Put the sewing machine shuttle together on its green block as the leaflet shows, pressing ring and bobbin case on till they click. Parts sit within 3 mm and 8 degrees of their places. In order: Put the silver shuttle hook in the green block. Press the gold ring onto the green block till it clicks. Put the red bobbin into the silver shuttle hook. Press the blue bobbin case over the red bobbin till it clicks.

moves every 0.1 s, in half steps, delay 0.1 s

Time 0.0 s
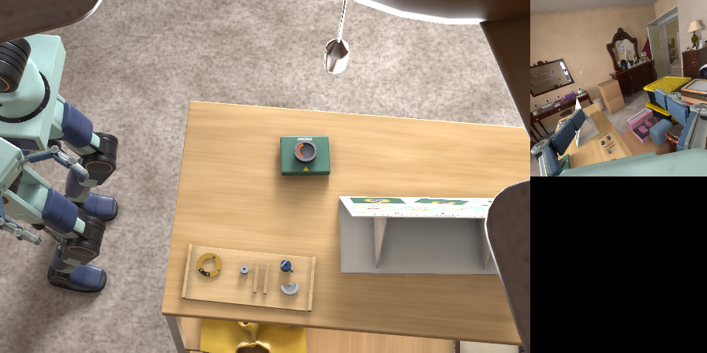C566 R410877403586507450449503414138e298842502

hold
R506498492501502504500
R514494479502506511500
R537490458503510521500
R566486436503514530497
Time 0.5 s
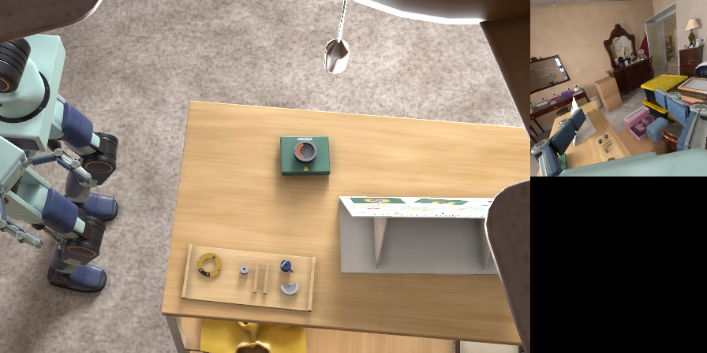C566 R413876398583515446446499416138e304836500

R592488435504514531500
R605496449503514527500
R581498469501510518500e608450479
R539500489501504507500e533488483
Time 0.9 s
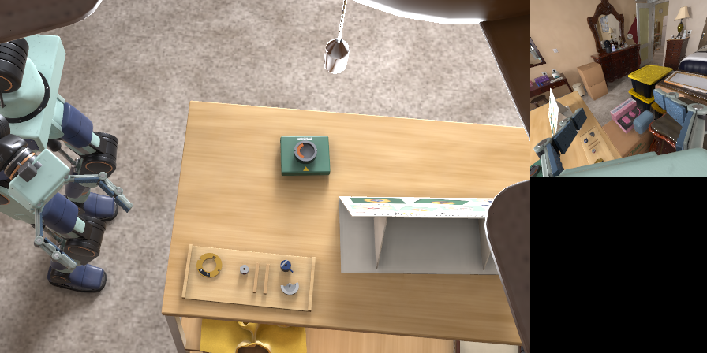C566 R434875387573533440439490421135e330821492

Re492504488
R514504495500502503494
R568516489504502510500
R610530486505504514488
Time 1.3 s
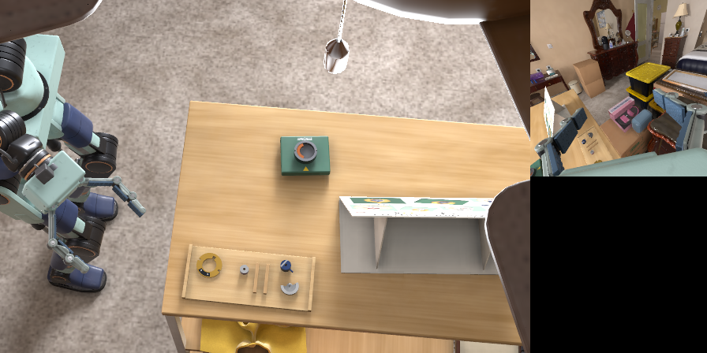C566 R440877385571536439439489422129e337819489

R612540489505504514500
R606546497505504512492
R602548502507504510500e680508536
R597558506507504510493
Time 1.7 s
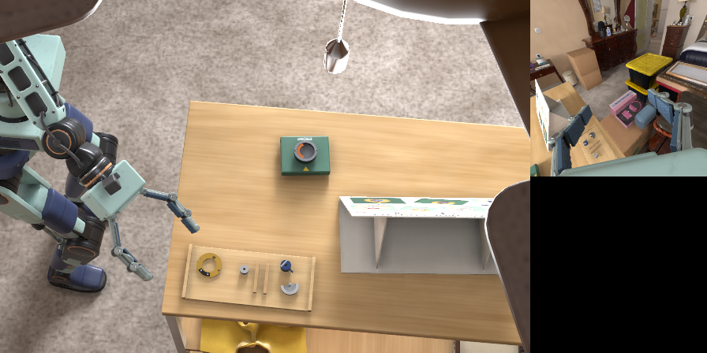C566 R464887384565546440438487423115e376817493

R596566513508502509500
R587572515510502507493
R581578518510502507500
R577582522511502506492
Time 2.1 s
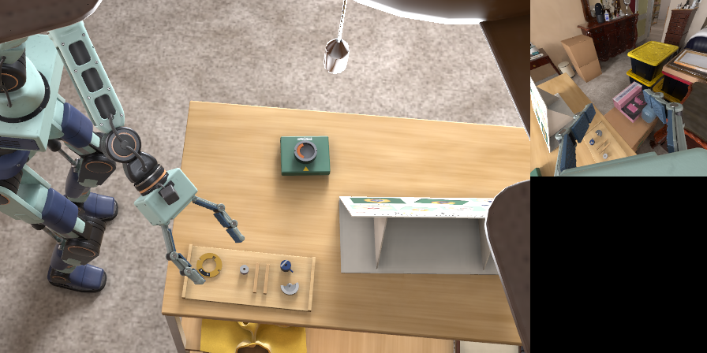C566 R484903387561554442438488423103e401825495

R573586526511502506500
R567588528511502506493
R562590532513504505500
R557592535513504505493
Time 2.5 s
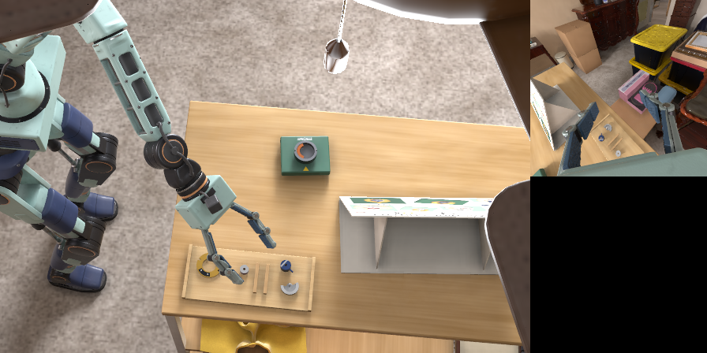C566 R499922394557562446436492423090e416834493

R551594535513502505500
R547596536513502505492e554550497
R541598539513504505500e550552498
R538600538513504505500e547552495
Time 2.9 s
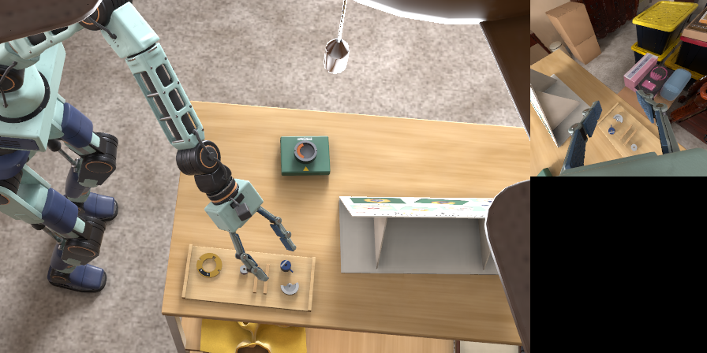C566 R509944401553569451434496425077e428845492

R533604533513504505500e547558492
R526604520510504502500e548566496
R518600505e552578506
R513588496e549580515
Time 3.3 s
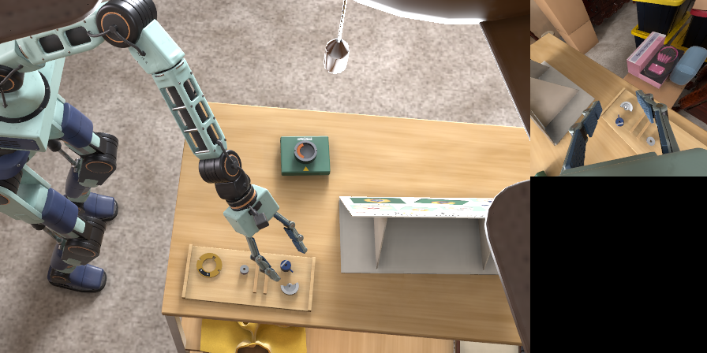C566 R515967406550574454432500427077e439859492

R510566493e538568514
R506544495e525550512
R503524497e512528508
R501512499e506514503
